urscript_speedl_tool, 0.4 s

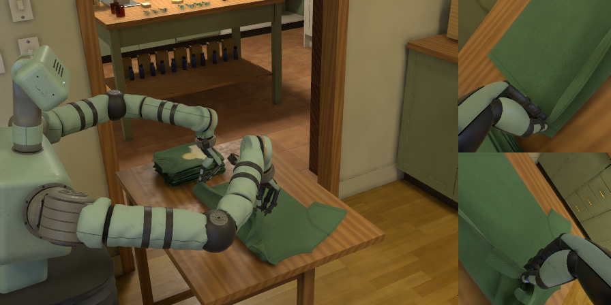R 54 811 1234, -28 94 -21, 74 35 57, 0, tips 13 30 105, 18 42 105, 3 40 105. L -120 850 1484, -50 83 -25, -74 -55 -38, 0, tips 12 -29 105, 18 -40 105, 4 -40 105. Base. Camera 903, -2 45 89, 100 5 0

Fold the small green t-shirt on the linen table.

speedl(in_tool([-0.011, 0.073, 0.031, 0.19, -0.07, -0.18]), a=5) # right
rq_move(255) # right
set_thumb([0.000, 0.000, 0.000]) # right
set_index([0.000, 0.000, 0.000]) # right
set_middle([0.000, 0.000, 0.000]) # right
speedl(in_tool([-0.001, -0.034, 0.003, -0.35, 0.00, 0.00]), a=5) # left
rq_move(255) # left
set_thumb([0.000, 0.000, 0.000]) # left
set_index([0.000, 0.000, 0.000]) # left
set_middle([0.000, 0.000, 0.000]) # left
set_base([0.000, 0.000, 0.000])
